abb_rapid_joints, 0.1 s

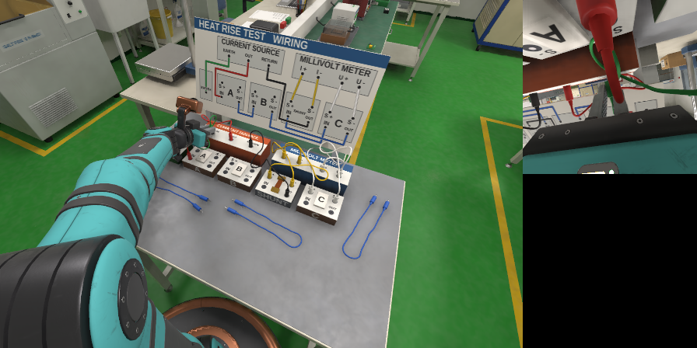R joints -25 -3 124 -90 38 110, 719 156 901, 87 -28 -41, 31 95 0, 12. Camera 67 -167 1484, 64 13 -76, 21 -98 2
MoveAbsJ [-25.1,-2.7,123.6,-89.5,38.4,110.2], vmax, fine, tool0;
g_MoveTo 11.7;

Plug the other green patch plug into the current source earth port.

MoveAbsJ [-25.1,-2.5,123.7,-90.0,38.5,110.7], vmax, fine, tool0;
g_MoveTo 0.0;
